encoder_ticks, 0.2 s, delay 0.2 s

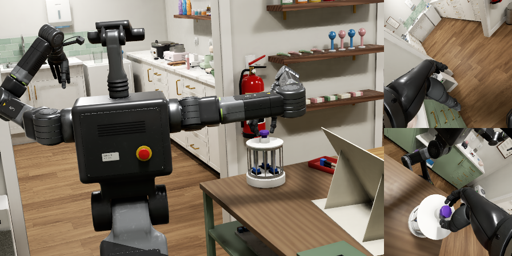R joints 69 97 -63 85 129 -106 -104, 258 -526 1094, 1 1 -100, -17 99 1, 44, tips 15 17 124, 24 76 125, 6 76 125, -10 40 66, -21 39 59. L joints 95 39 -45 100 68 -115 46, 468 217 1310, 0 0 -100, -100 0 0, 96, tips 15 12 123, 21 -106 124, 4 -106 125, -13 -107 122, -28 -104 102. Torso joints 364. Base. Camera -1632 -53 1625, 96 -10 -25, -12 -99 -7
2828,3148,1328,3016,3513,842,866,44,15,17,124,24,76,125,6,76,125,-10,40,66,-21,39,59,3134,2494,1537,3183,2818,736,2568,96,15,12,123,21,-106,124,4,-106,125,-13,-107,122,-28,-104,102,364,0,0,2048

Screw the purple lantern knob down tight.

2824,3111,1344,2997,3479,773,799,44,15,17,124,25,76,125,6,77,125,-10,40,66,-21,39,59,3134,2493,1536,3182,2818,736,2568,96,15,12,123,21,-106,124,4,-106,125,-13,-107,122,-28,-104,102,364,0,0,2048
